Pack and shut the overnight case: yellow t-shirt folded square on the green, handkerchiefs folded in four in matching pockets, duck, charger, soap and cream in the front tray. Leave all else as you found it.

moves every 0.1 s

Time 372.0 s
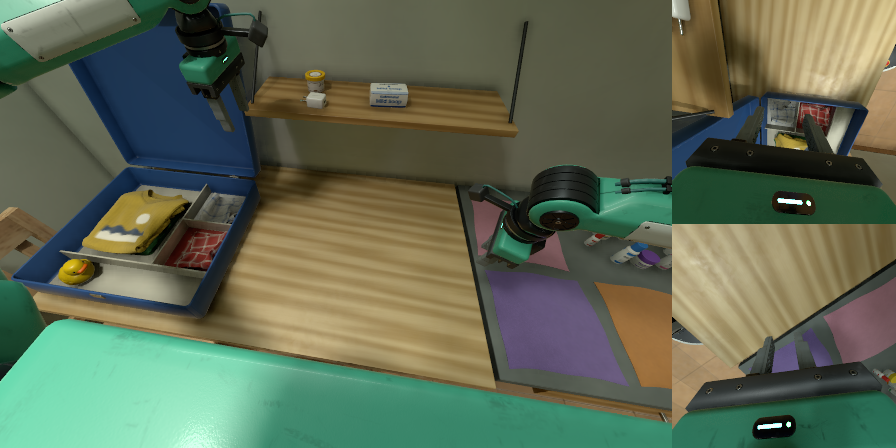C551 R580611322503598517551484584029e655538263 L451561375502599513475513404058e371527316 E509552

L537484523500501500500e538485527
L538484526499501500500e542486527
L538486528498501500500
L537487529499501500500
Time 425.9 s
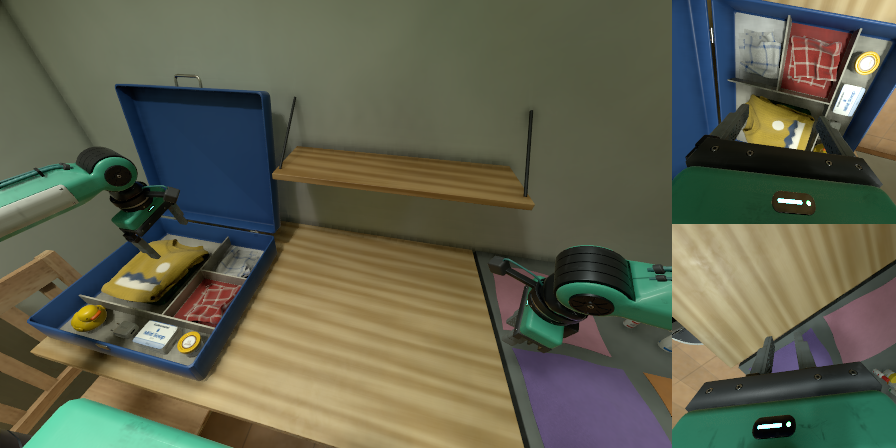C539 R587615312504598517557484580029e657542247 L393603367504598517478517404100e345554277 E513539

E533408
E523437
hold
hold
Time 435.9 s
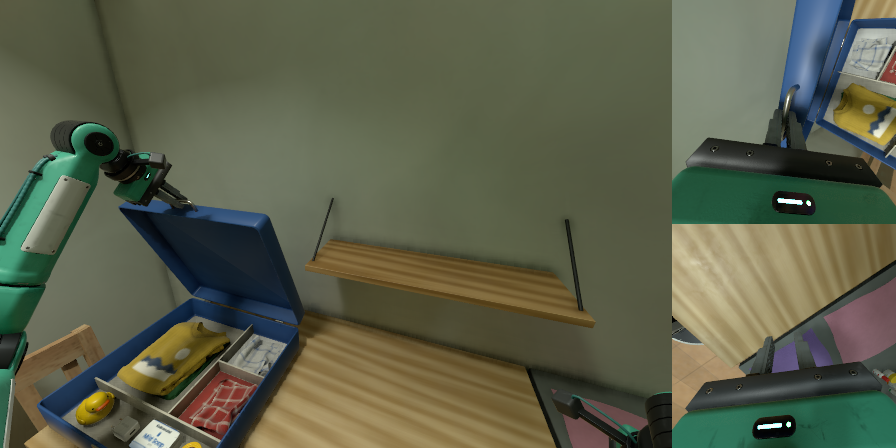C519 R596623297506598517566484573029e658550224 L400538400524570567476571434008e366572313 E520520

L490511471e475502466
L491510474e481505471
L492510474e492516484
L492511474500500499500e502530495
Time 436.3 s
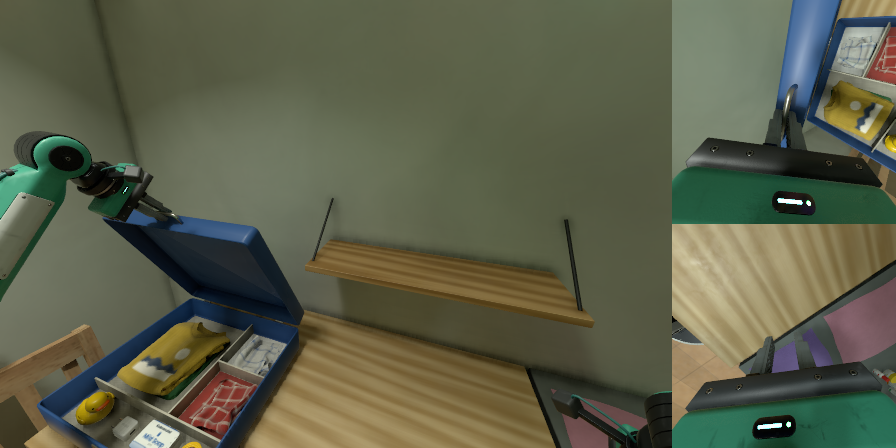C519 R596623297506598517566484573029e658550225 L396542389524570567476571434008e358575301 E520520

L491512473e507538499
L489516470501500499500e507539495
L488520468501500499500e503537486
L487523466502500499500e507541486
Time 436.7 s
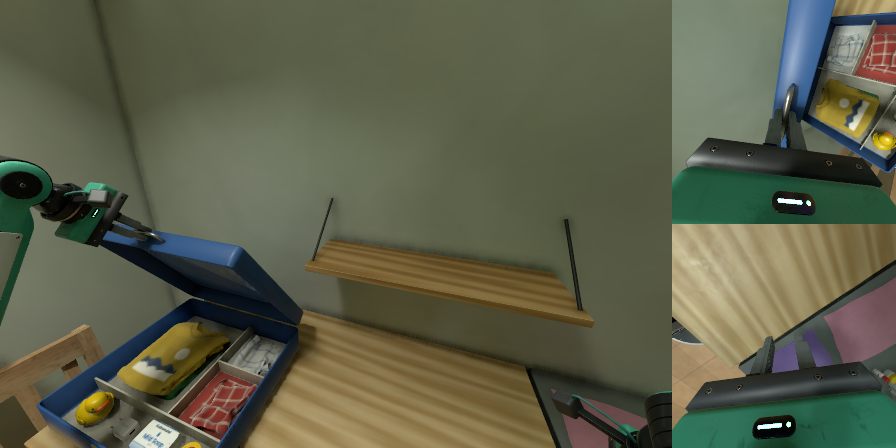C519 R596623297506598517566484573029e658550225 L391550376525567569477574437008e360592298 E520520

L487523468502500499500e513544490
L488525469503500498500e518545491
L488527470503499498500e520545489
L488529470503499498500
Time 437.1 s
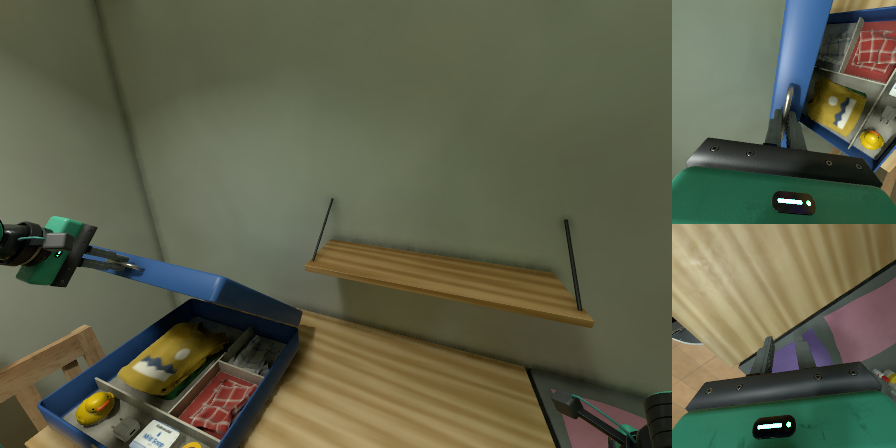C519 R596623298506598517566484573029e658550225 L386561362526563573479578441008e367612293 E520520

L489530472504500498500
L489531473504500498500
L489532473504500498500
L490533475505500498500
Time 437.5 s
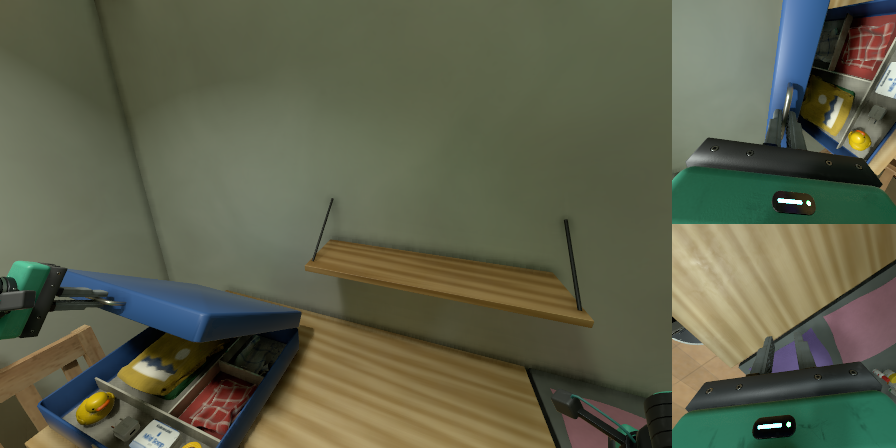C519 R596623298506598516566484573029e658550225 L382574350528557577481582447008e377629285 E520520

L490535476505500497500
L491534478505500497500e535535480
L491534480505500498500e536532480
L493533482505499498500e536528479
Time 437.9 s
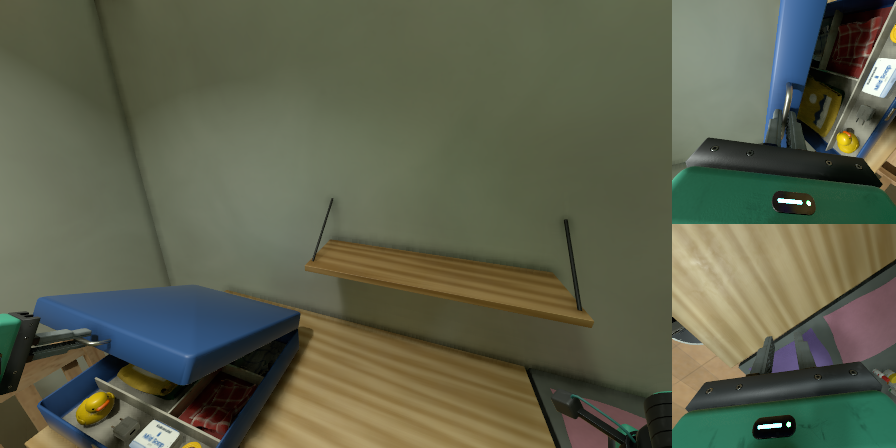C519 R596623298506598517566484573029e658550225 L378589341530549582483587454008e392645276 E520520

L494533484505499498500e535525479
L495534485504500498500e535523480
L496533487504500498500e534519482
L497531489504500498500e532516483
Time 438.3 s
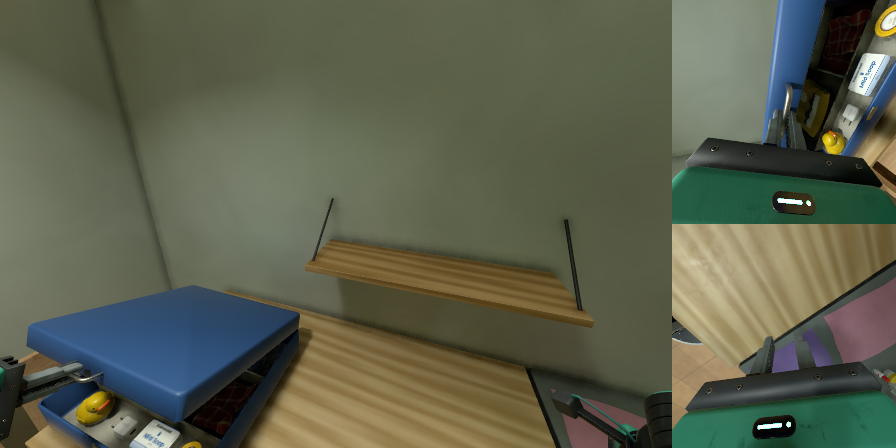C519 R596623298506598517566484573029e658550225 L376603334530543585485590460008e407654267 E520520

L497530490503500498500e530513484
L498529491503501498500e528510486
L498528492503501498500e526509488
L498528493502500498500e524508489
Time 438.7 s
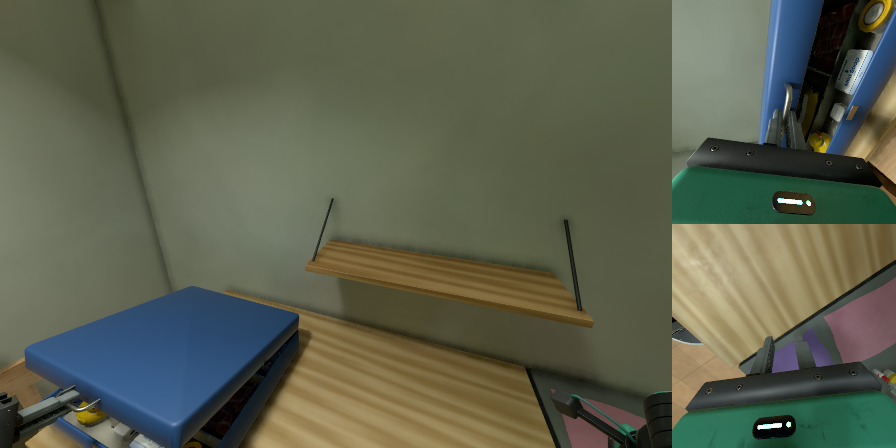C519 R596623298506598517566484573029e658550225 L375616330531538587487592464008e418659260 E520520

L499526494502500499500
L500524495e516505482
L500523496501501499500e510503473
L500520496501501499500e506501469
